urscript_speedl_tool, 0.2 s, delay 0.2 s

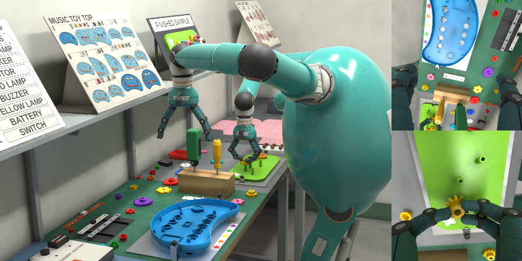R 169 620 1894, 0 100 0, 91 0 -41, 12, tips 0 -16 129, 12 14 131, -12 13 130. L -46 401 1497, -1 100 0, -98 -1 21, 126, tips 0 75 145, 12 -74 147, -12 -74 147. Base. Camera 677, -1 25 97, 100 3 0

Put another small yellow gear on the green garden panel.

speedl(in_tool([0.002, -0.006, 0.048, 0.00, 0.00, 0.00]), a=5) # right
rq_move(255) # right
set_thumb([0.000, 0.000, 0.000]) # right
set_index([0.000, 0.000, 0.000]) # right
set_middle([0.000, 0.000, 0.000]) # right
speedl(in_tool([0.000, 0.000, 0.000, 0.00, 0.00, 0.00]), a=5) # left
rq_move(0) # left
set_thumb([0.000, 0.000, 0.000]) # left
set_index([0.000, 0.000, 0.000]) # left
set_middle([0.000, 0.000, 0.000]) # left
set_base([0.000, 0.000, 0.00])
